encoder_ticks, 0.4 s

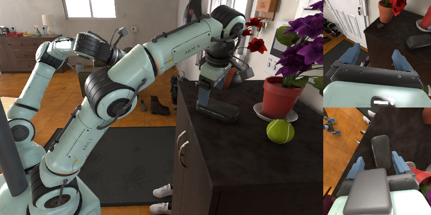R joints 17 14 3 47 -2 96 -110, 423 -377 93, 31 21 -93, 95 0 31, 83. L joints 1 37 87 101 -100 83 -112, 391 -113 117, 85 -25 -47, -33 -94 -10, 94. Torso joints 340. Camera -100 -636 347, 65 58 -48, 67 -74 1
2237,2210,2083,2579,2022,3143,792,83,2060,2466,3041,3196,912,2992,776,94,340

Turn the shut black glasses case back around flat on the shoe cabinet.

2229,2066,2087,2772,2024,3096,809,83,2059,2467,3039,3194,911,2992,775,94,340
